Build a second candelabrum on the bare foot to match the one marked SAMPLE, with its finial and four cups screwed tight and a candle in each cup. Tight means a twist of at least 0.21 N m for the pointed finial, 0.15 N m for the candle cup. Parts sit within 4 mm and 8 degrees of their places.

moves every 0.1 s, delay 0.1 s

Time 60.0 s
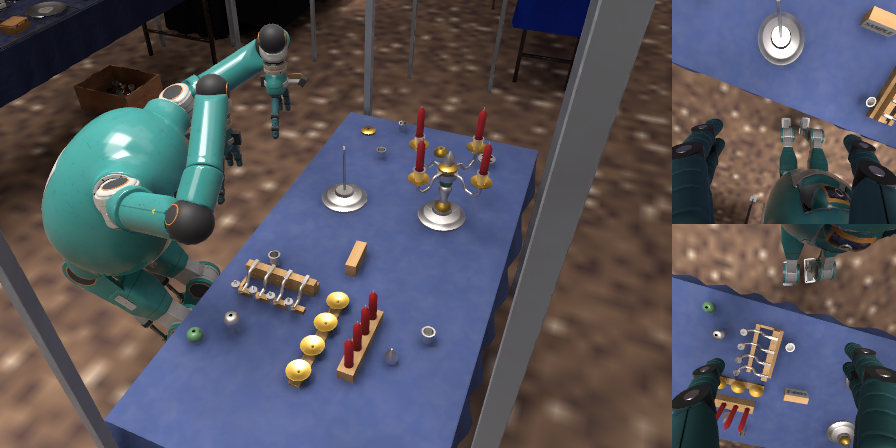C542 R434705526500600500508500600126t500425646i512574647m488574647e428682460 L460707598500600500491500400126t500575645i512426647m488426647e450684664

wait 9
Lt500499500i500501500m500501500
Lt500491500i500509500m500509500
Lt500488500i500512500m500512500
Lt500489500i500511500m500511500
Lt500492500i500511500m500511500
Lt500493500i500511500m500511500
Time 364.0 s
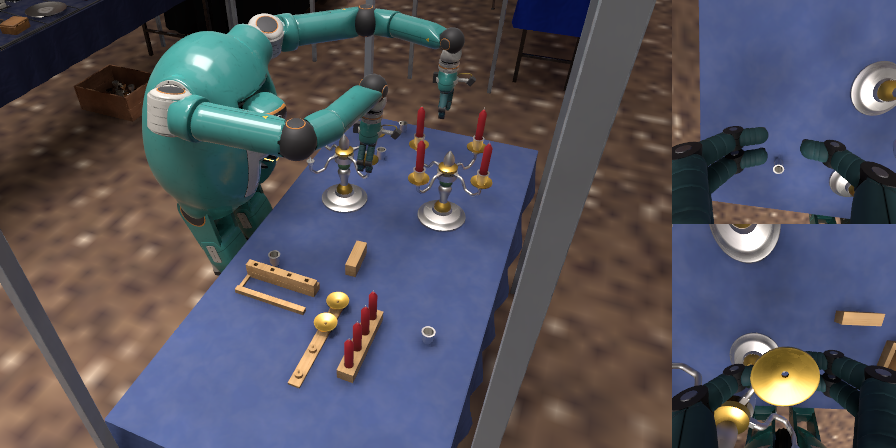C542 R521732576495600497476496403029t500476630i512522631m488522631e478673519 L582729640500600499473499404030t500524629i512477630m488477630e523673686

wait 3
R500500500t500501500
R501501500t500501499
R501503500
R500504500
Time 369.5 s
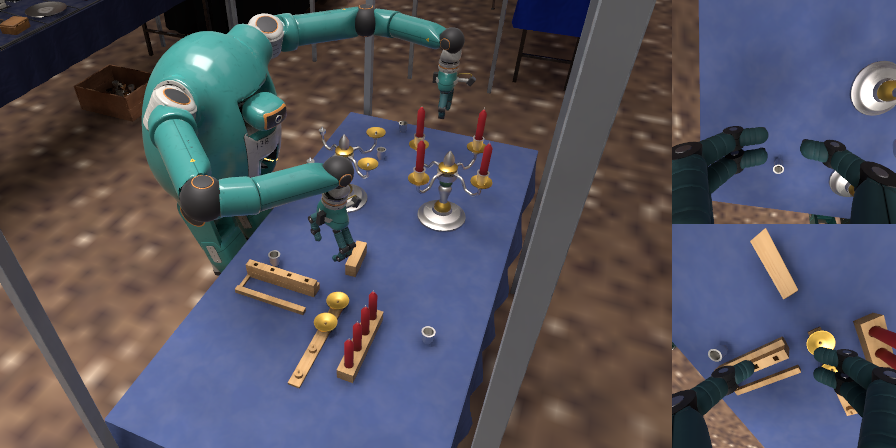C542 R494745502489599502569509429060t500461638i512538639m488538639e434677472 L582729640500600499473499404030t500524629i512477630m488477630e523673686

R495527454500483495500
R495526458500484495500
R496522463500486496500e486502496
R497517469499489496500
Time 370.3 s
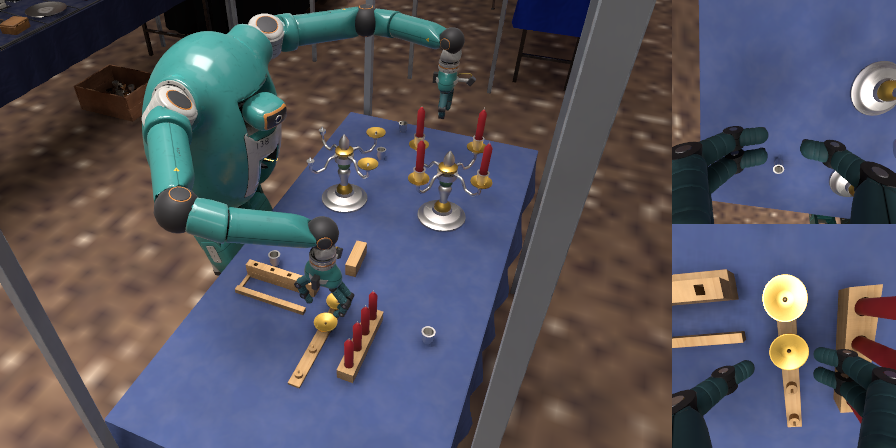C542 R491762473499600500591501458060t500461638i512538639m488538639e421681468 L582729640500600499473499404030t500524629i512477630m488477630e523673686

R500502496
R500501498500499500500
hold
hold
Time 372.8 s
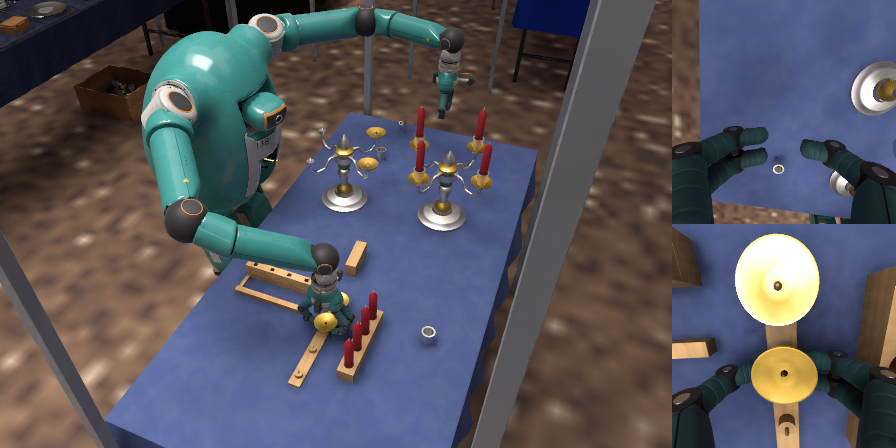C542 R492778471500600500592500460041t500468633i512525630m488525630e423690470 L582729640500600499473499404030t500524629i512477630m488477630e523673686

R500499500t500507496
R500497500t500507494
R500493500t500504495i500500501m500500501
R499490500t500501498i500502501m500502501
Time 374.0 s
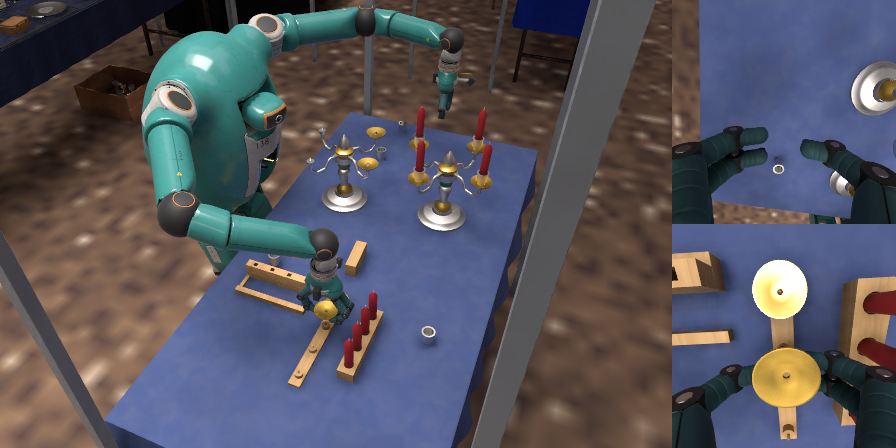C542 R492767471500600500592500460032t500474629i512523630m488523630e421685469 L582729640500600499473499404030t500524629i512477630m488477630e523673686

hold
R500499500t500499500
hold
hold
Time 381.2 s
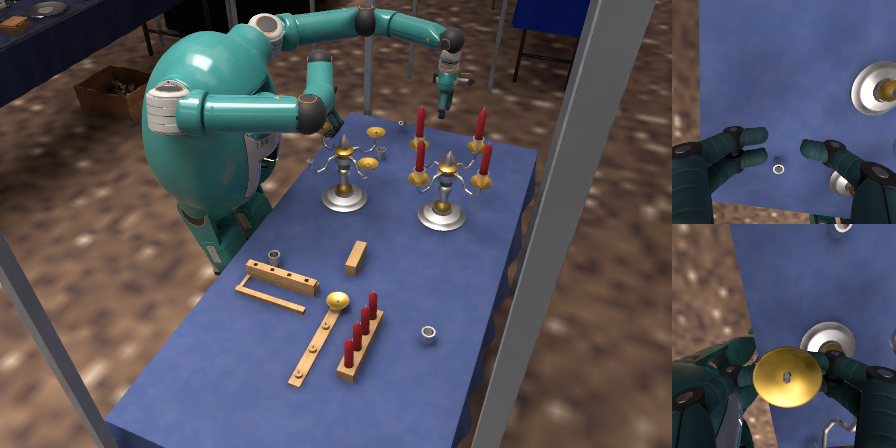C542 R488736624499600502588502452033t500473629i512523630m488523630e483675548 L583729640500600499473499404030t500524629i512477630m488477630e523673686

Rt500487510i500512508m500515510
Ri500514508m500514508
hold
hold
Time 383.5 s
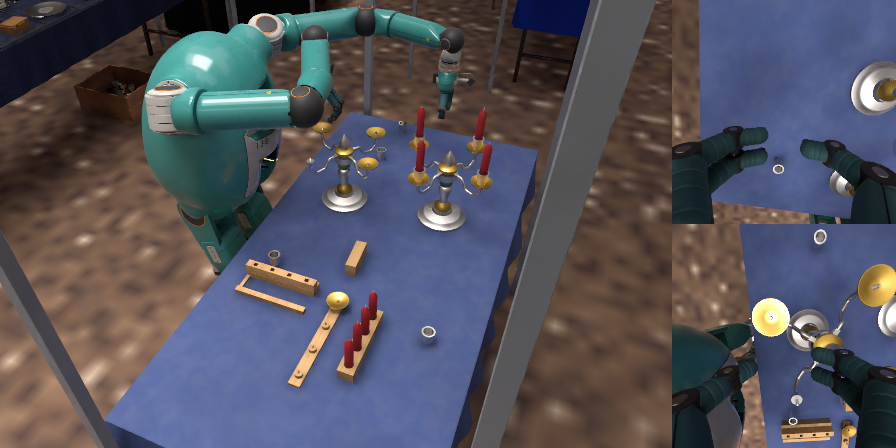C542 R488712609503600503592499461054t500464638i512535639m488536639e481662533 L582729640500600499473499404030t500524629i512477630m488477630e523673686

R507505452499495500500
R507510450499495500500
R508511449498495501500
R508511448498495501500
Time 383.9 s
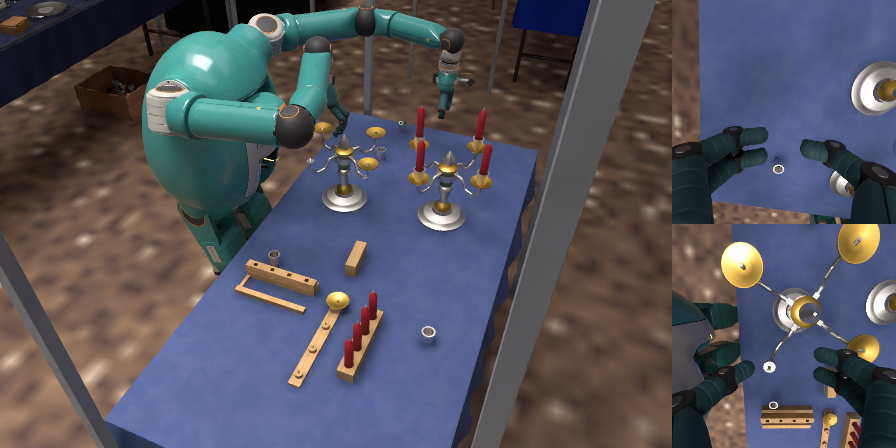C542 R491713589503600503595498468060t500461637i512538639m488538639e476665514 L583729640500600499473499404030t500524629i512477630m488477630e523673686

R508511448499495500500
R508512449499496500500
R506513450498496500500
R504517451498496500500
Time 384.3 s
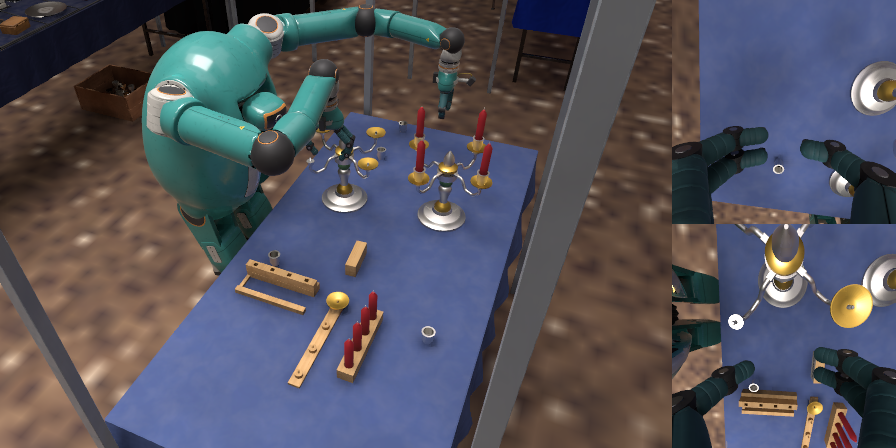C542 R495718566503600502597498475060t500461637i512538639m488538639e465669496 L582729640500600499473499404030t500524629i512477630m488477630e523673686

R503521453
R503525453500498501500
R503527455
R502528455499499500500
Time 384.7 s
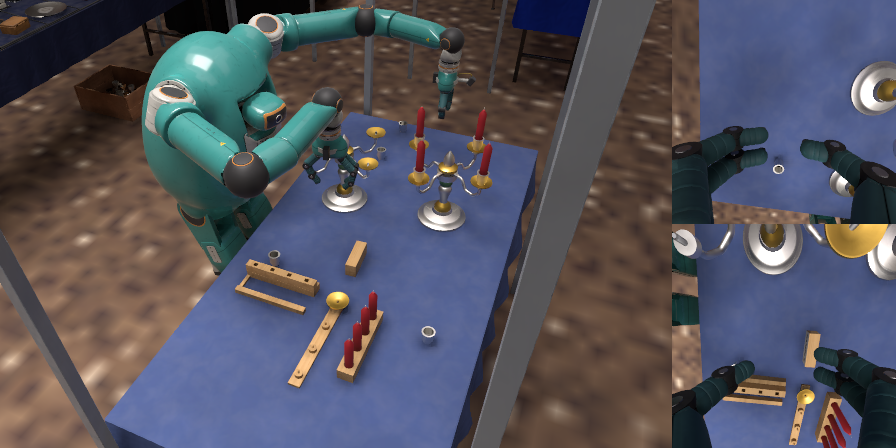C542 R497727545502600501598498479060t500461637i512538639m488538639e453673484 L582729640500600499473499404030t500524629i512477630m488477630e523673686

R502528455499499500500
R501529454
R501530455500499500500
R501529455500498500500
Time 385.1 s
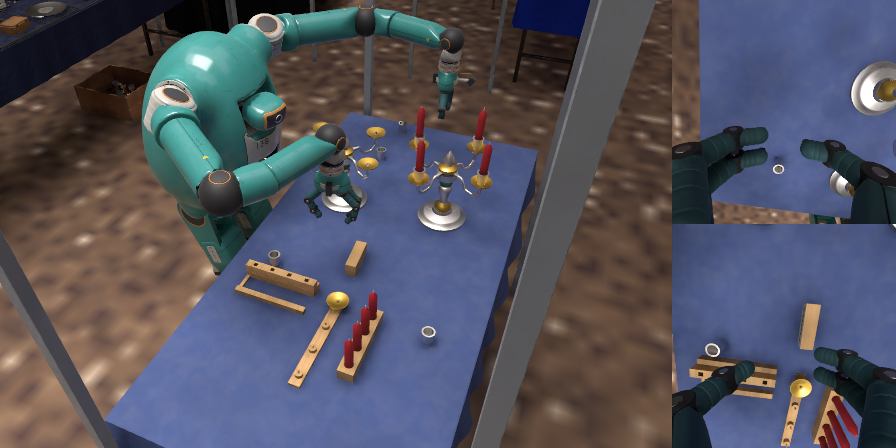C542 R498739525501600500598499481060t500461637i512538639m488538639e440678476 L582729640500600499473499404030t500524629i512477630m488477630e523673686

R501529454499498501500
R502528456
R503525460500499500500
R502521466
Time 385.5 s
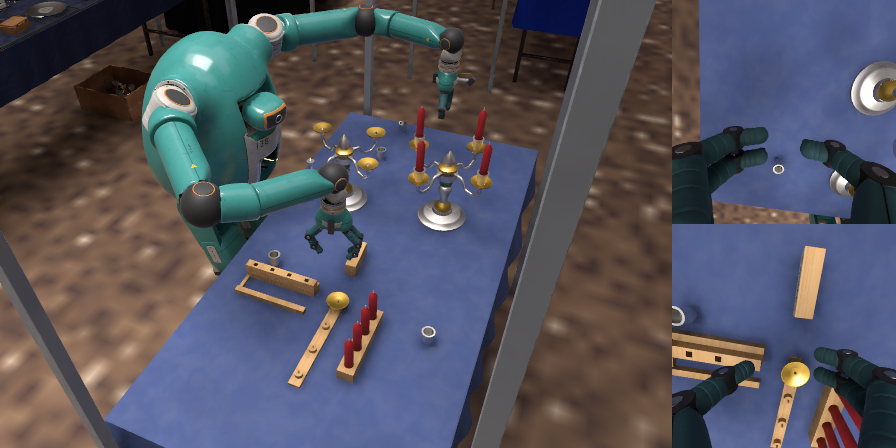C542 R498752506500600500599500483060t500461637i512538639m488538639e432682472 L582729640500600499473499404030t500524629i512477630m488477630e523673686

R502518471499499500500
R501515476
R500512481
R500508487
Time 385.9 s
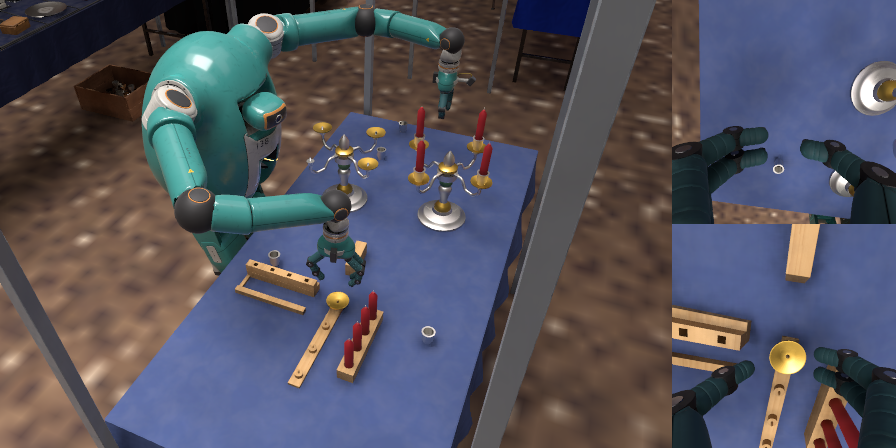C542 R499760492500600500599500485060t500461637i512538639m488538639e429685471 L582729640500600499473499404030t500524629i512477630m488477630e523673686

R501505492
R501503496
hold
R500501500
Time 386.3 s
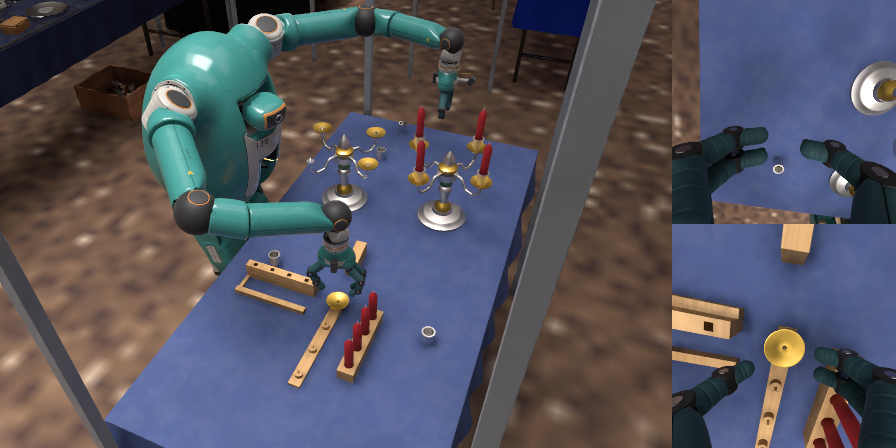C542 R499763488500600500599500485060t500461637i512538639m488538639e429686471 L582729640500600499473499404030t500524629i512477630m488477630e523673686

hold
hold
hold
R500505500500499500500
R500511500
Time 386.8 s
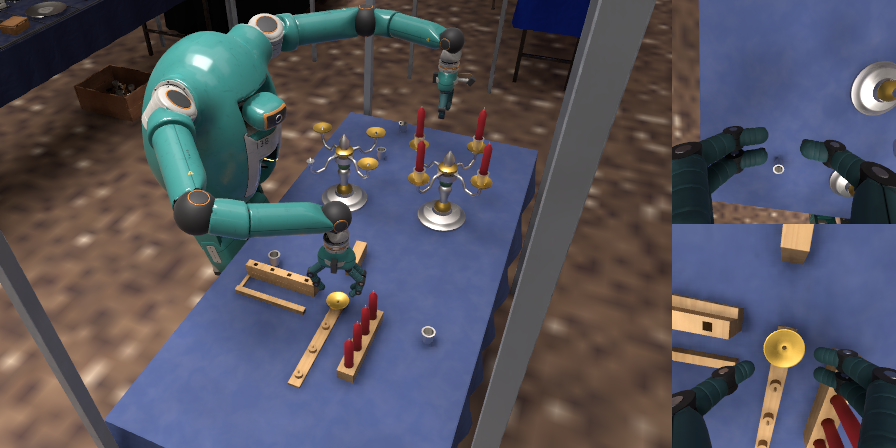C542 R499763488500600499599500485060t500461637i512538639m488538639e429686471 L582729640500600499473499404030t500524629i512477630m488477630e523673686

R499518500
R500522500
R500521500
R501517501
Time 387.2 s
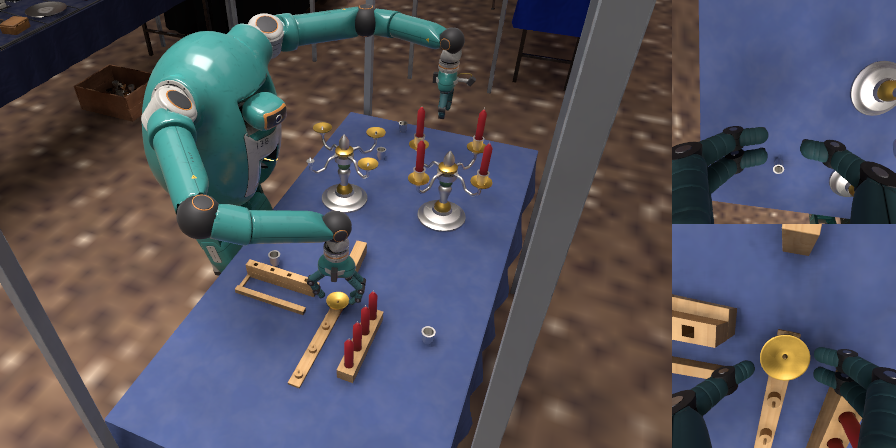C542 R499771488500600500599500486060t500461637i512538639m488538639e430689472 L582729640500600499473499404030t500524629i512477630m488477630e523673686

R501513501
R500512500
R500508499
R499505500
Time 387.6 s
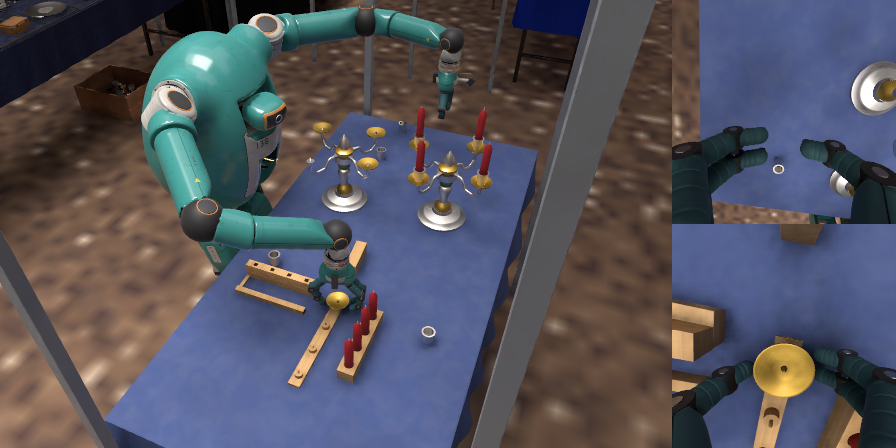C542 R499777488500600499599500486060t500461637i512538639m488538639e431693474 L582729640500600499473499404030t500524629i512477630m488477630e523673686

hold
hold
Rt500502498i500496495m500495495
Rt500512492i500488492m500488492
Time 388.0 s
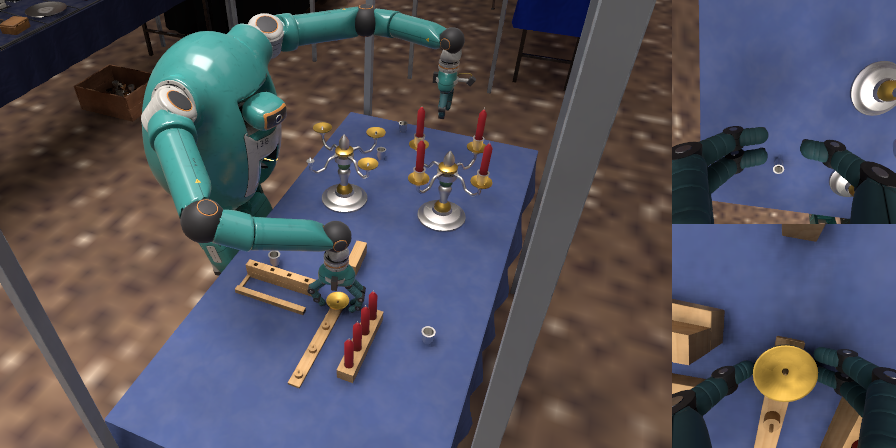C542 R499778488500600499599500486060t500461637i512538639m488538639e431693474 L582729640500600499473499404030t500524629i512477630m488477630e523673686

Ri500488493m500488493
Ri500490496m500491496
Rt500501501i500504500m500504500
Rt500495506i500503501m500503501
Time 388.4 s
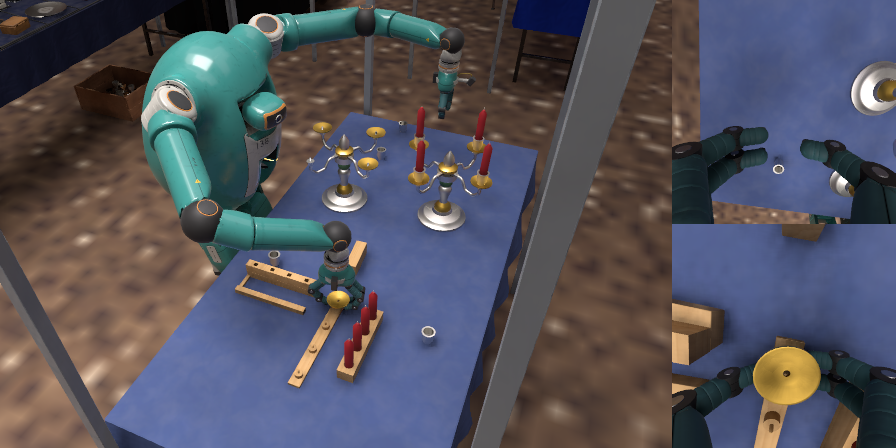C542 R499778488500600499599500486037t500472630i512526631m488526631e431693474 L582729640500600499473499404030t500524629i512477630m488477630e523673686

Rt500499504i500496497m500496497
Rt500505495i500492496m500492496
Rt500507493
R500499500t500506493i500496499m500496499
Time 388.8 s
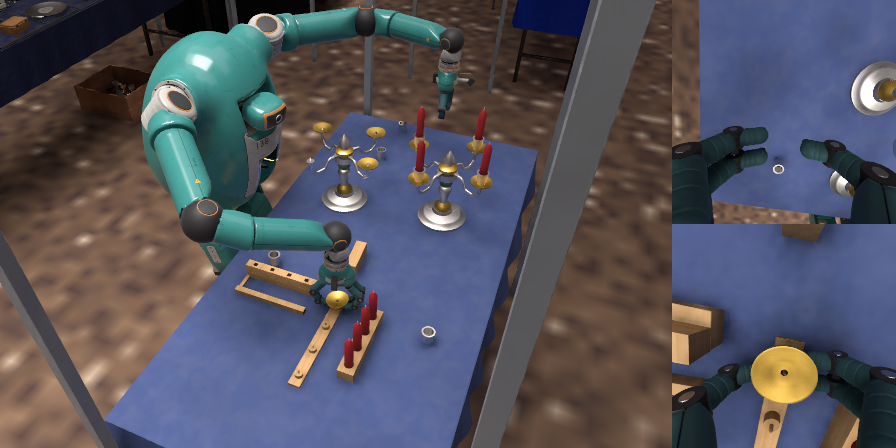C542 R499778488500600499599500486035t500472631i512524629m488524629e431693474 L582729640500600499473499404030t500524629i512477630m488477630e523673686

R501497500t500506497i500494500m500494500
R501494500i500495500
R500491500t500504500
R499488500i500499500m500500501
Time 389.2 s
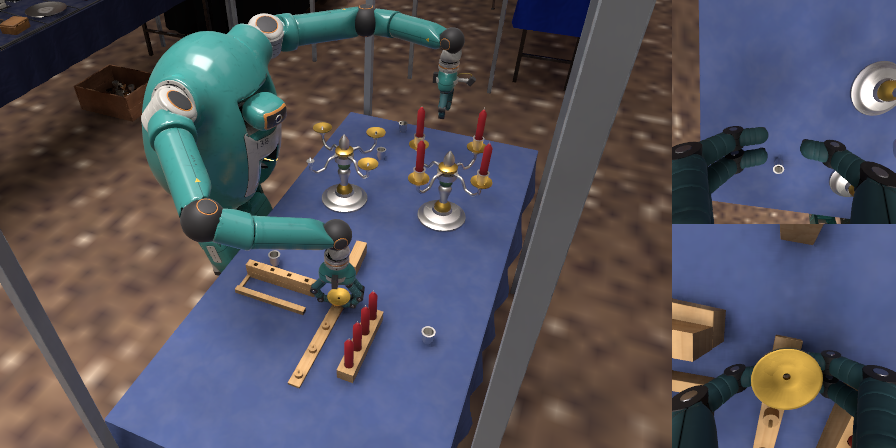C542 R500776488500600499599500486023t500478627i512519629m488518629e431693474 L583729640500600499473499404030t500524629i512477630m488477630e523673686

R500485500t500501501i500502501m500502501
R500483500t500499501i500503501m500503501
R500484500t500498501i500503501m500503501
R500488500i500503501
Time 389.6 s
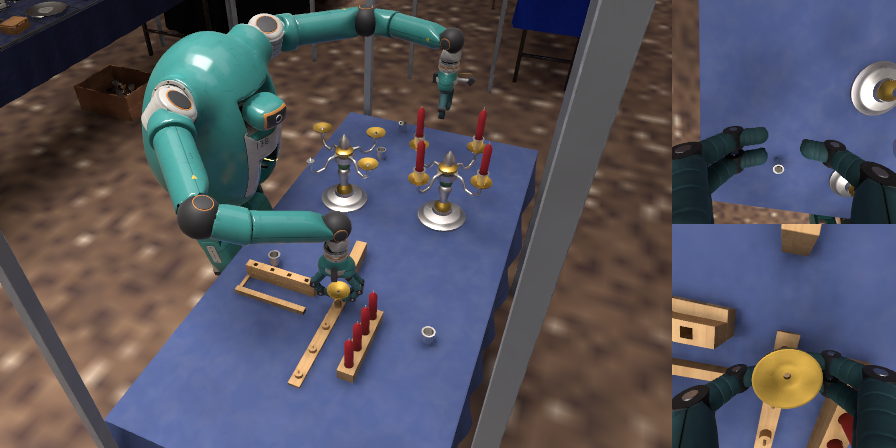C542 R499769488500600499599500486024t500479628i512520630m488520630e430690472 L583729640500600499473499404030t500524629i512477630m488477630e523673686

R500493500t500498501m500502501
R499496500m500502500
Ri500501500
R500499500t500499500
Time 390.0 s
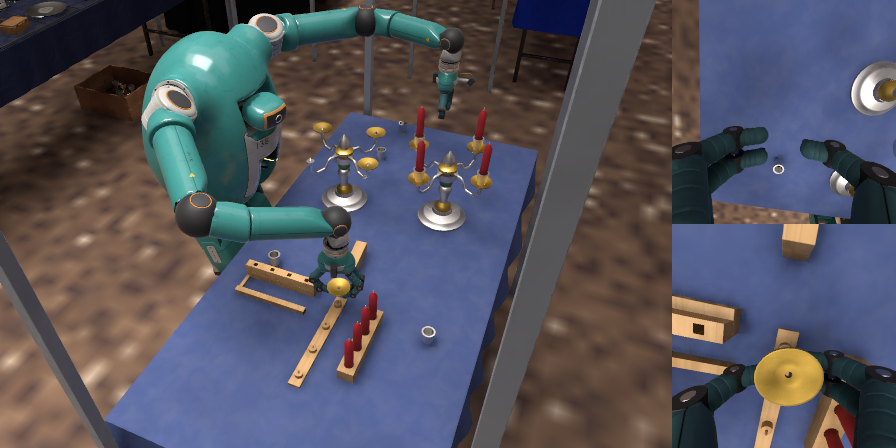C542 R499767488500600499599500486028t500477629i512522630m488522630e429688472 L583729640500600499473499404030t500524629i512477630m488477630e523673686

Ri500501500
hold
hold
R498497505
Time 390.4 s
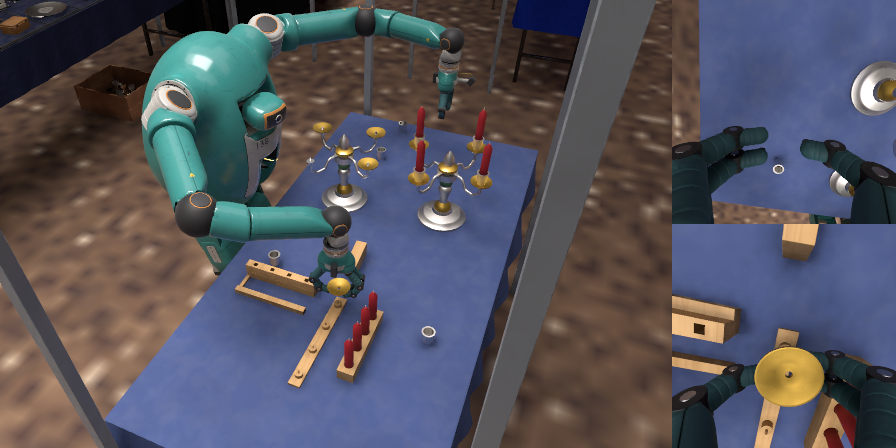C542 R499766488500600499599500486030t500476629i512523630m488523630e429688472 L582729640500600499473499404030t500524629i512477630m488477630e523673686

R496493513t500499500
R494488524500501500500
R492483535
R490480543500502501500
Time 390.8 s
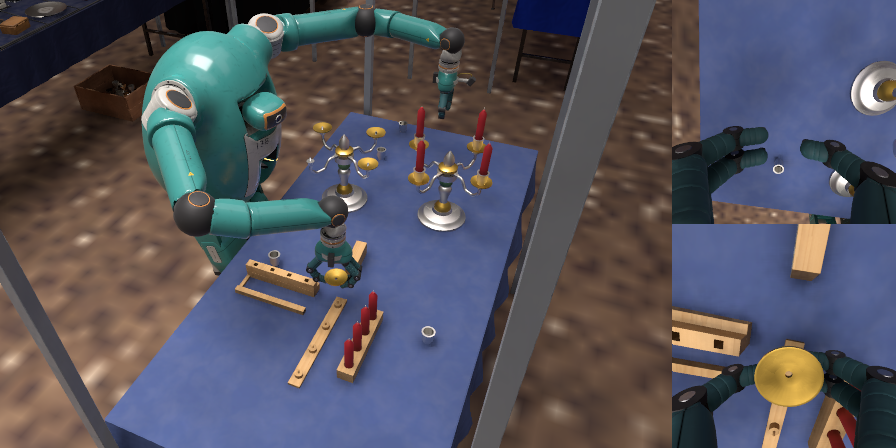C542 R497763496500600499599500485031t500475629i512523630m488523630e429687472 L582729640500600499473499404030t500524629i512477630m488477630e523673686

R490479547
R490478549499502501500e515493504
R490477550e518492506
R489477549500502500500
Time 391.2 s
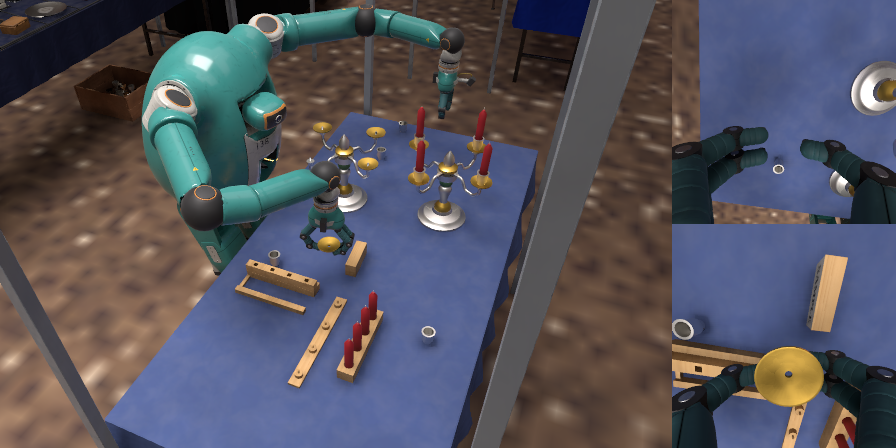C542 R493753516500600498598500482031t500475629i512523630m488523630e433684473 L582729640500600499473499404030t500524629i512477630m488477630e523673686

R488476548500502500500
R487477549500502501500
R488477550
R490477550500502501500
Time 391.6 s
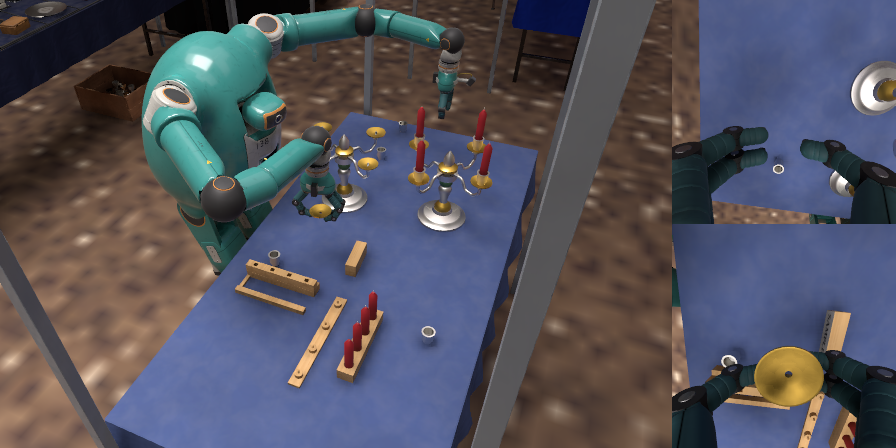C542 R487743538500600498598500480031t500475629i512523630m488523630e442682477 L582729640500600499473499404030t500524629i512477630m488477630e523673686

R490477551499502501500
R490478549
R490481545500501500500
R491484539500502500500
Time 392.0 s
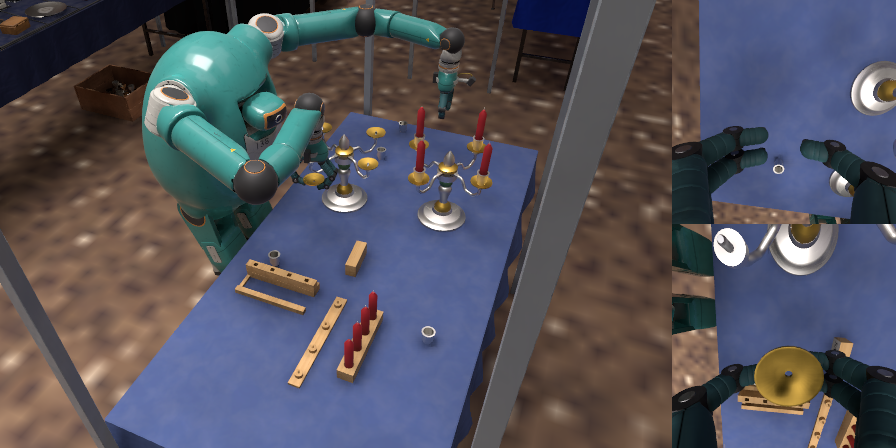C542 R482733559499600496597500478031t500475629i512523630m488523630e458680489 L583729640500600499473500404030t500524629i512477630m488477630e523673686

R492487532
R493489526500501501500
R495491520500501501500
R497494514
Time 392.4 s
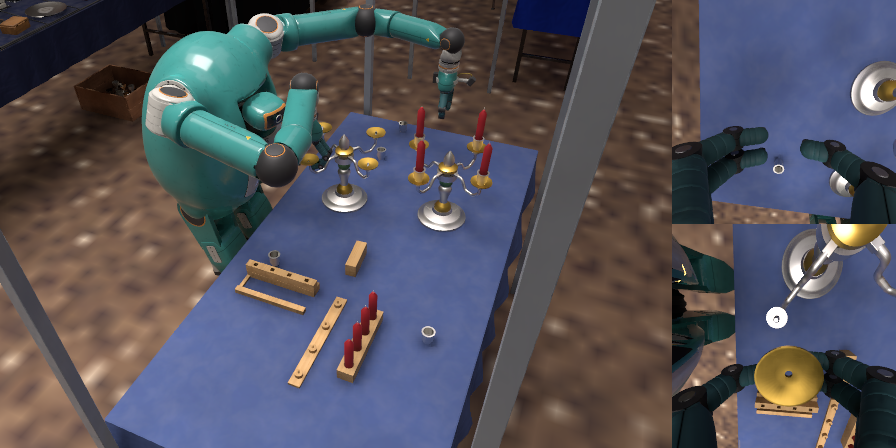C542 R479728572498600496597501475031t500475629i512523630m488523630e468678500 L582729640500600499473500404030t500524629i512477630m488477630e523673686

R498496508
R499498504
hold
R500499500
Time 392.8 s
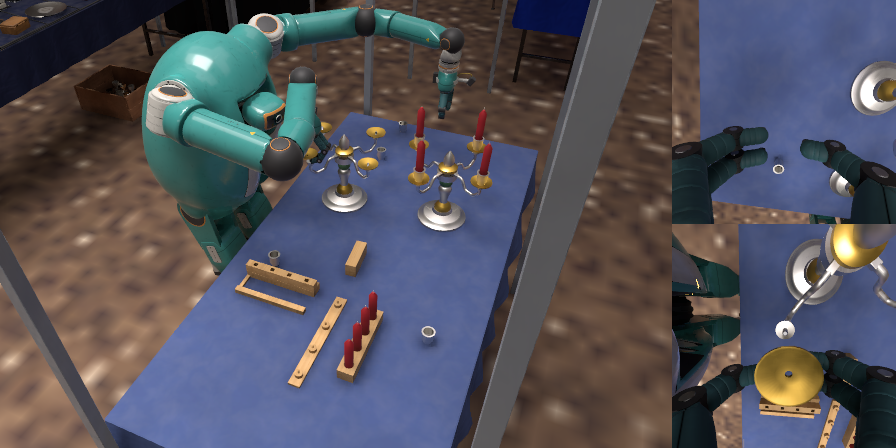C542 R478727576498600496597501475031t500475629i512523630m488523630e471676504 L582729640500600499473499404030t500524629i512477630m488477630e523673686

hold
hold
hold
R501503506501500499500
R502506512
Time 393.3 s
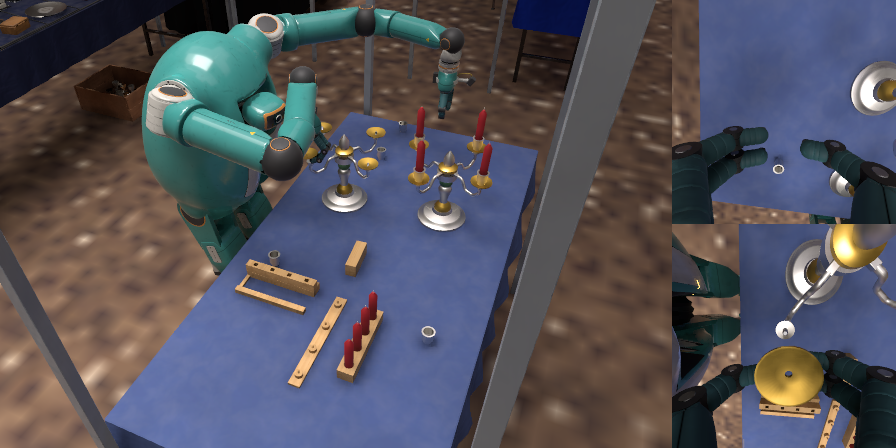C542 R478726576498600496597501475031t500475629i512523630m488523630e471676504 L582729640500600499473499404030t500524629i512477630m488477630e523673686

R503509516502500499500
R503511517
R502509511502500499500
R501505504501500499500
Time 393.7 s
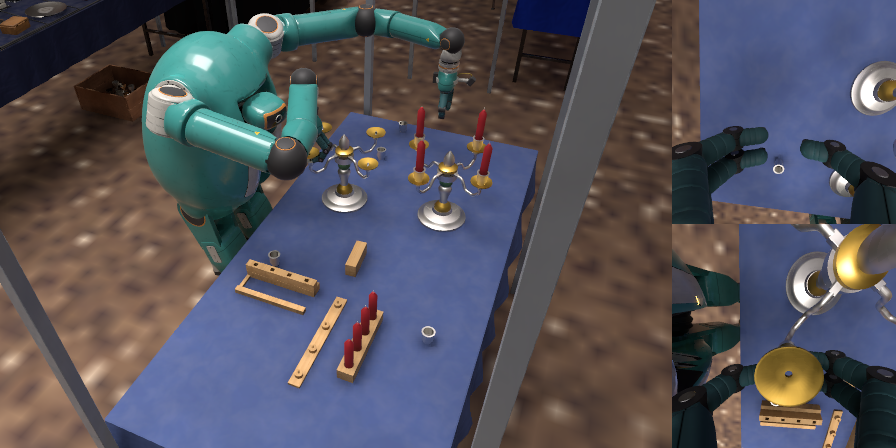C542 R479730582499600498597500475031t500475629i512523630m488523630e473679509 L583729640500600499473500404030t500524629i512477630m488477630e523673686

R500503500
hold
hold
R500500500
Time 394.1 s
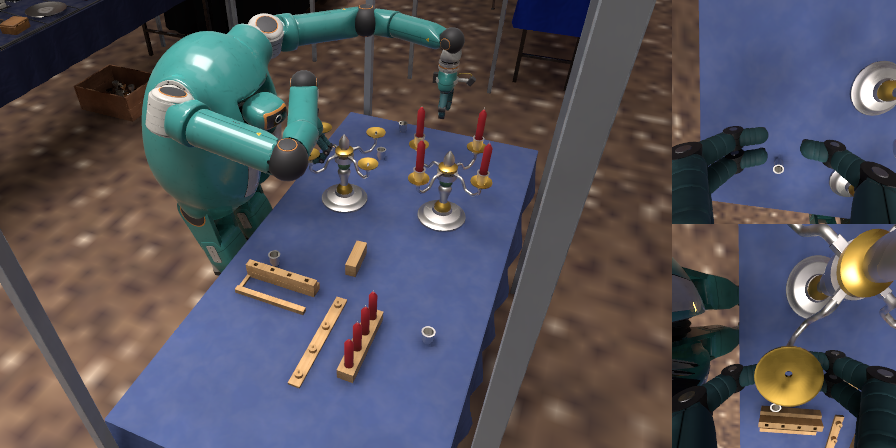C542 R480732583500600499597500475031t500475629i512523630m488523630e473680509 L582729640500600499473499404030t500524629i512477630m488477630e523673686

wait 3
R501501500501500501500
R501502500
R500503500
R500504500
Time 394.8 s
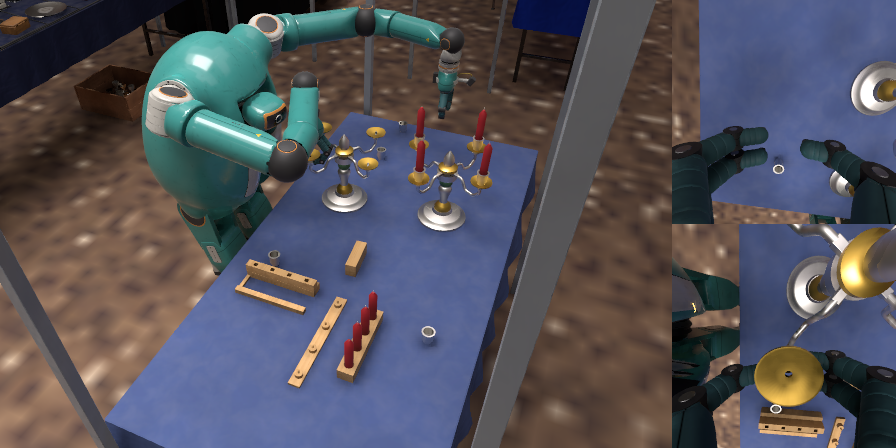C542 R480733583499600500597501475031t500475629i512523630m488523630e473681509 L583729640500600499473499404030t500524629i512477630m488477630e523673686

R500504501
R500503501
R500502500
hold
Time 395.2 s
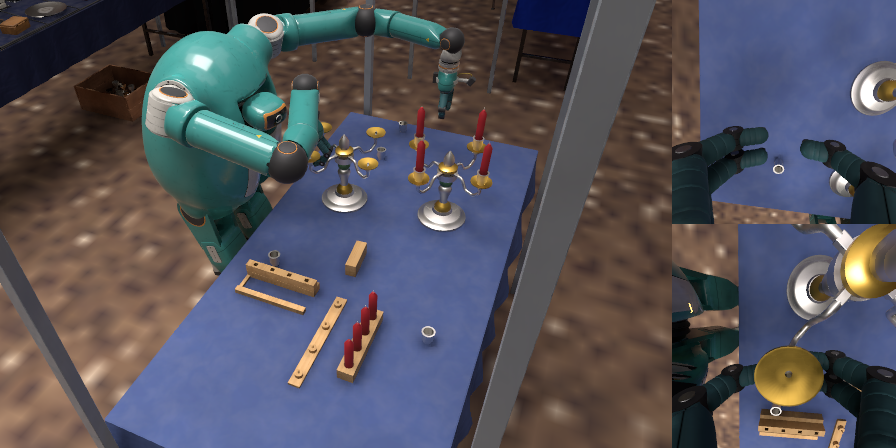C542 R480734583499600500597501475031t500475629i512523630m488523630e473682509 L582729640500600499473499404030t500524629i512477630m488477630e523673686

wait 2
R500501500
R500503500
R500504500500500501500
R500504499m500501500
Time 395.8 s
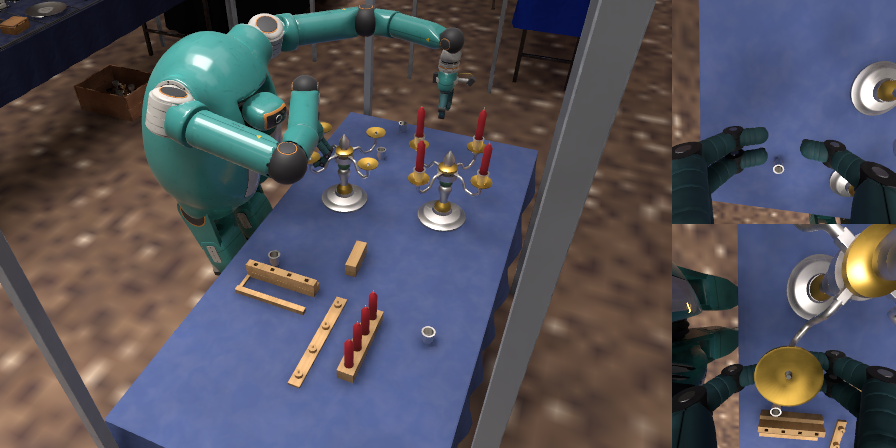C542 R480735583499600500597501475031t500475629i512523630m488523630e473682509 L582729640500600499473499404030t500524629i512477630m488477630e523673686

R500503499t500498502i500504503m500504503
Rt500490509i500510508m500510508
Rt500485510i500512508m500512508
Rt500487508i500512507m500512507
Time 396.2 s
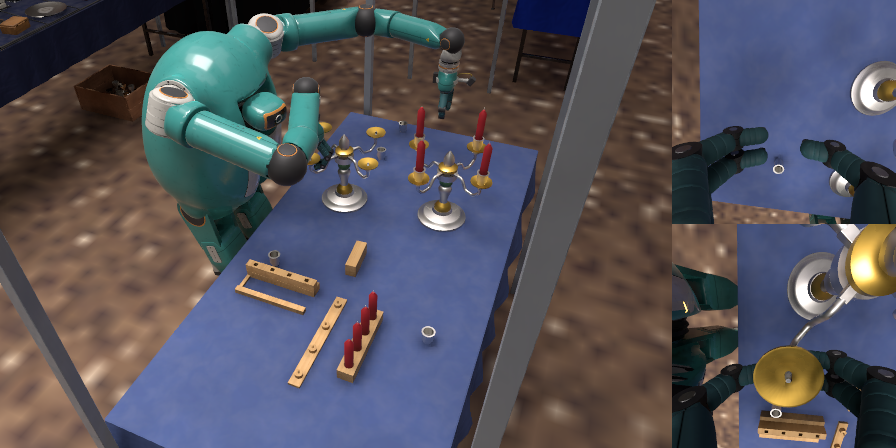C542 R480736583498600500597501475037t500472632i512527634m488527634e472683509 L582729640500600499473499404030t500524629i512477630m488477630e523673686

Ri500509504m500509504
hold
Rt500498501
Rt500499500
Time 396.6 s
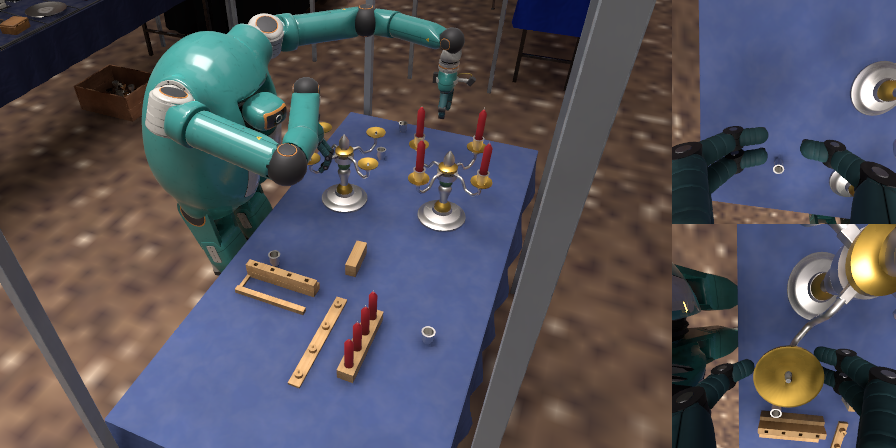C542 R480736583498600500597501475062t500460640i512539641m488539641e472683509 L582729640500600499473499404030t500524629i512477630m488477630e523673686

Rt500500499
Rt500500499
hold
hold
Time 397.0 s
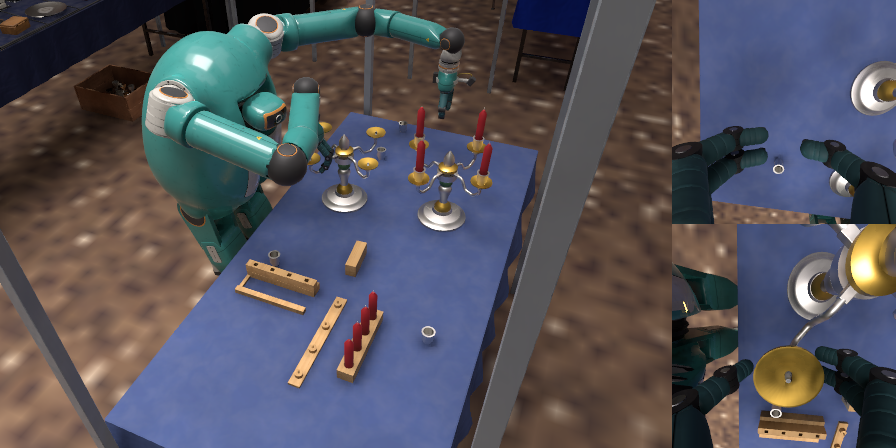C542 R480736583498600500597501475064t500459640i512540641m488540641e472683509 L582729640500600499473499404030t500524629i512477630m488477630e523673686

R499496500
R499491500
R500485500
R500479499
R502473497
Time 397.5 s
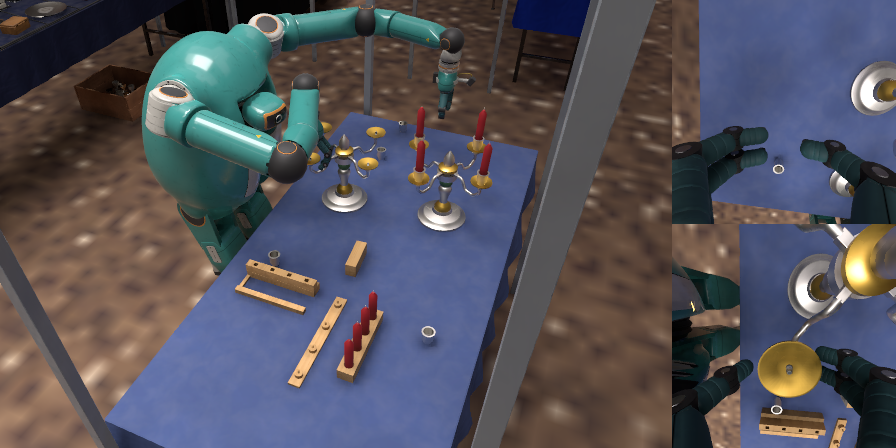C542 R480733583499600500597501475064t500459640i512540641m488540641e473681509 L582729640500600499473499404030t500524629i512477630m488477630e523673686

R505470492500501500500
R511469483500502500500e494471487
R516469475500503500500e488465480
R517472466500504500500e482473475
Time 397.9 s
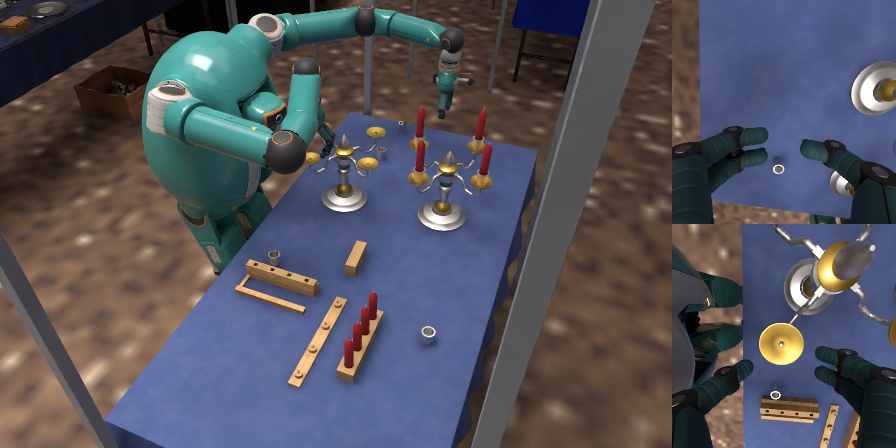C542 R482720579499600500596501474064t500459640i512540641m488540641e472672505 L582729640500600499473499404030t500524629i512477630m488477630e523673686

R516478460500505500500
R513490454500506500500
R510500451499507500500
R507506449499508500500
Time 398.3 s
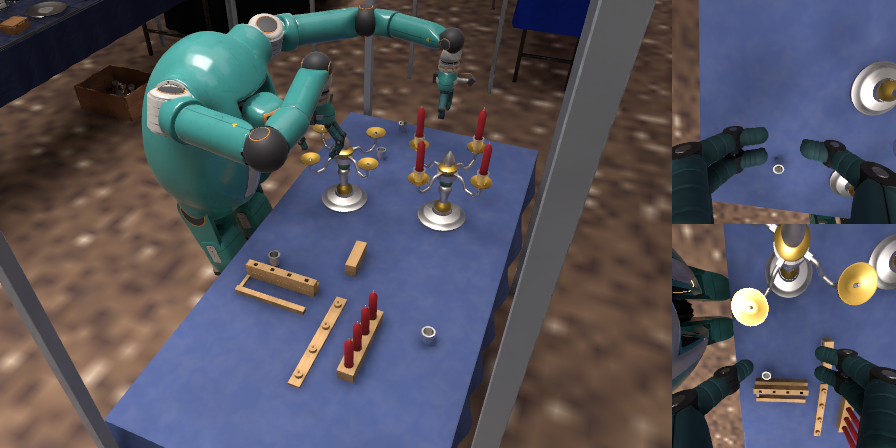C542 R489711562499600500594501467064t500459640i512540641m488540641e462664493 L582729640500600499473499404030t500524629i512477630m488477630e523673686

R506509448500508500500
R505510447500507500500
R504509447499507500500
R504510447499508500500
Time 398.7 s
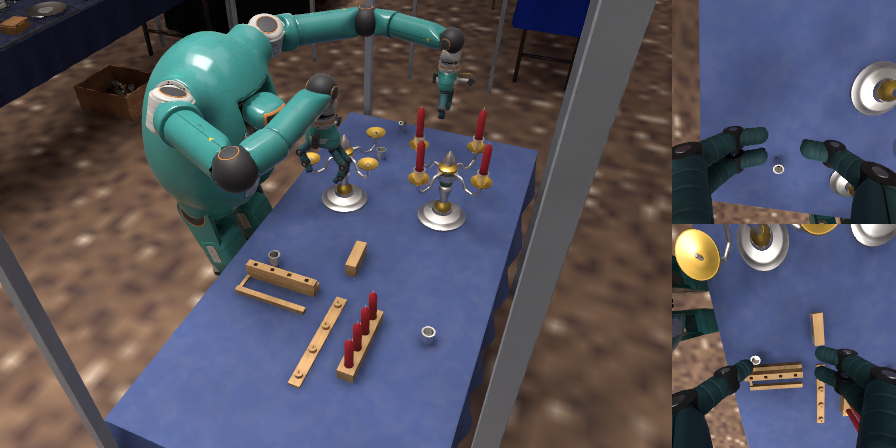C542 R492714539499600500590501456064t500459640i512540641m488540641e448667480 L582729640500600499473499404030t500524629i512477630m488477630e523673686

R505511448499508500500
R506510447499508500500
R506509446500508499500
R506510447500508499500
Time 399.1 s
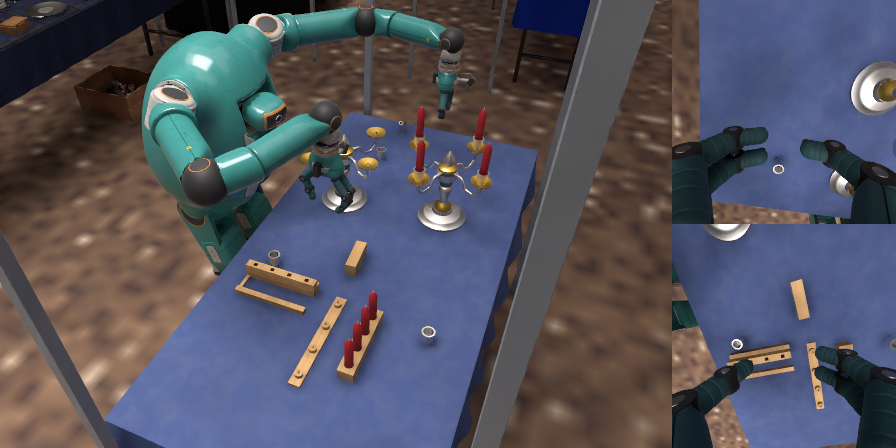C542 R494719516498600500584501446064t500459640i512540641m488540641e435668473 L582729640500600499473499404030t500524629i512477630m488477630e523673686

R506511448499508500500
R506510449499508500500
R506509450500507499500
R505509453500507499500e493499498
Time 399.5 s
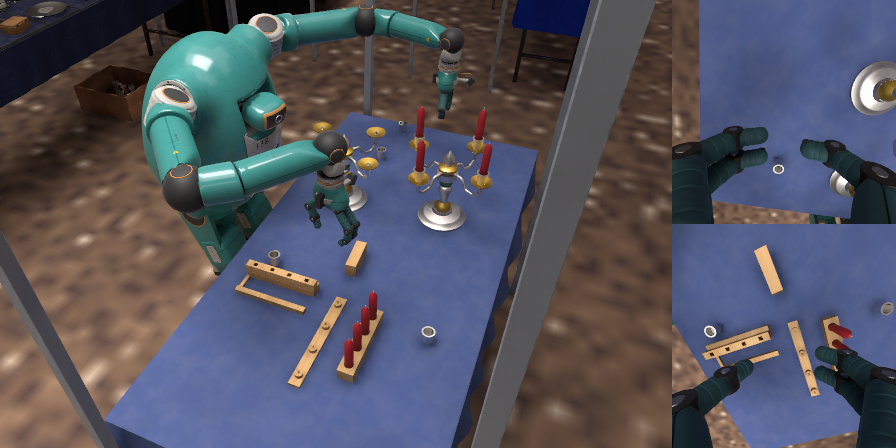C542 R497723493499600500577501436064t500459640i512540641m488540641e427669469 L582729640500600499473499404030t500524629i512477630m488477630e523673686

R504508458499506500500
R504505470499504500500
R503504483499503500500
R501502492
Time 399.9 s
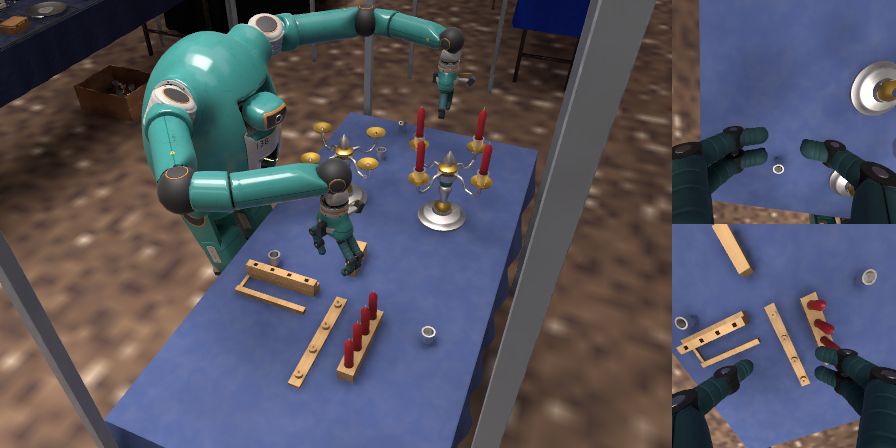C542 R499726477499600500571501430064t500459640i512540641m488540641e425670469 L582728640500600499473499404030t500524629i512477630m488477630e523673686

hold
hold
hold
Rt500498501i500502501m500502501
